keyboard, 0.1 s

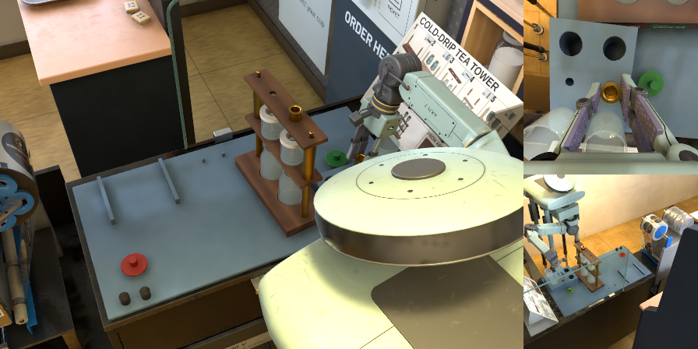R 241 1002 965, -23 97 -12, -48 0 88, 28. Base. Camera 1111, 0 74 67, 100 0 0

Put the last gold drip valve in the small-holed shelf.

> a7 r19 w1 e3 x8
